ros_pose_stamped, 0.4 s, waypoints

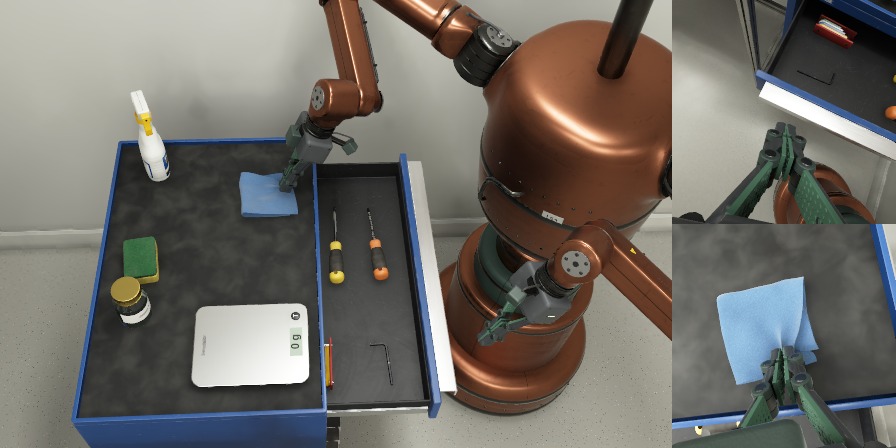R 488 -442 124, 30 -24 -92, -63 -78 0, 2. L 515 115 163, 36 -24 -90, -57 -82 0, 0. Camera 1183 295 1369, -45 -38 -81, -67 74 2
right_pose: {position: {x: 0.4875, y: -0.4419, z: 0.1237}, orientation: {x: 0.924, y: -0.329, z: 0.183, w: 0.065}}
right_gripper: {position: 0.0021}
left_pose: {position: {x: 0.5153, y: 0.1151, z: 0.1634}, orientation: {x: 0.931, y: -0.289, z: 0.212, w: 0.065}}
left_gripper: {position: 0.0000}

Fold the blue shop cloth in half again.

right_pose: {position: {x: 0.4908, y: -0.4398, z: 0.1273}, orientation: {x: 0.924, y: -0.329, z: 0.182, w: 0.064}}
right_gripper: {position: 0.0045}
left_pose: {position: {x: 0.5155, y: 0.1151, z: 0.1633}, orientation: {x: 0.931, y: -0.289, z: 0.212, w: 0.066}}
left_gripper: {position: 0.0001}
